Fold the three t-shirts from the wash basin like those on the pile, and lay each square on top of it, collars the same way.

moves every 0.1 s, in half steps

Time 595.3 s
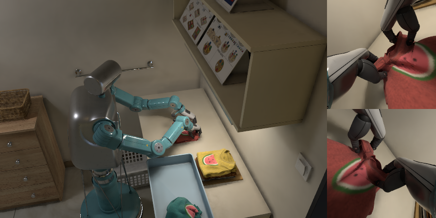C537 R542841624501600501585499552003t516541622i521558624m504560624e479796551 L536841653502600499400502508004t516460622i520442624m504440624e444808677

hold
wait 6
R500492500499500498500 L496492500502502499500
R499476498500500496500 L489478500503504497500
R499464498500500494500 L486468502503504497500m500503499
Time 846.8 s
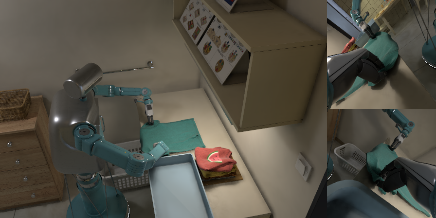C537 R480842583499599511486489598001t516543621i520558623m504559623e459767496 L466842666503599490473511596002t516459621i521442623m504440624e392798706

Rt500503499m500499500 Lt500500501i500502500m500501500
R500504500t500501500i500497500 Lt500502501i500501501m500501501
Rt500499501i500499500m500500501 L500506500t500503501i500500501
R500506500t500503499i500496499m500498500 Lt500499500i500503500m500502500
Rt501507498i500494499m500497500 L500506500t500495499i500504499m500503500
R499504503t501508497i500494498 Lt501491497i500507498m500504499
L501504497t501490496i500507497m500505498
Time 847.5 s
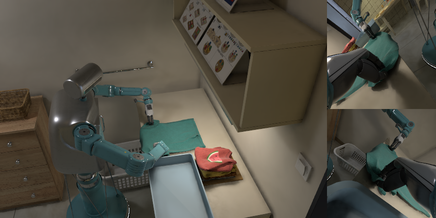C537 R480842583499599511486489598000t516542622i521556624m504557623e459767496 L466842666503599489473511596002t516459622i521443624m504442625e392798706

Rt501509497i500494498m500497500 Lt501490496i499508497
R499506503
L499506498
R500504500t500510497i499493498
Rm500498499
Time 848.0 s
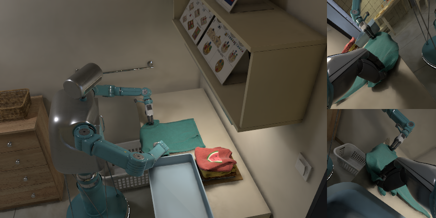C537 R480842584499599511486489598000t516542622i521557624m504556624e460767497 L466842665503599490473511596001t516459622i520444624m504443624e392798706

Ri499492497 L500504500
Rt501510496m500497499
Ri500491497
hold
hold
Rt500511496
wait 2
R500492504500500500500
R497484510i499491497
R496476512503500501500m501497499
